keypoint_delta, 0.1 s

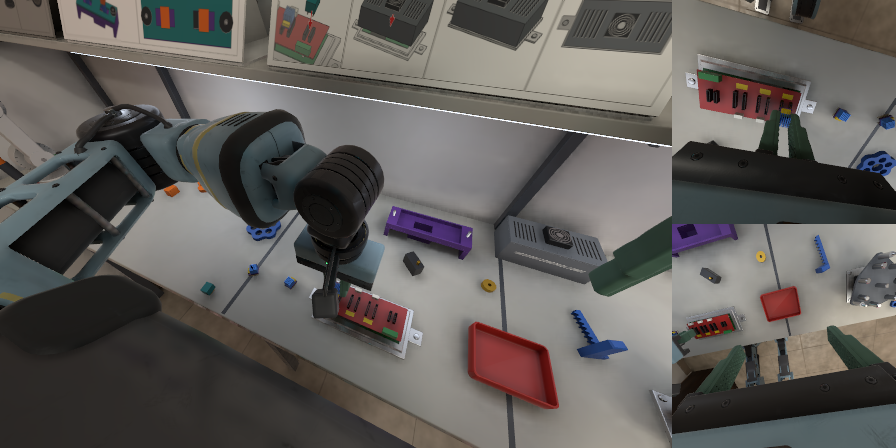R 277 164 63, 0 100 0, 92 0 -39, 110. L 4 354 171, 0 100 0, -92 0 39, 13. Base. Head 23 49. Camera 423, 0 75 66, 100 0 0

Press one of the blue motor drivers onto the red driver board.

R500500500 L500505500505500498495500502
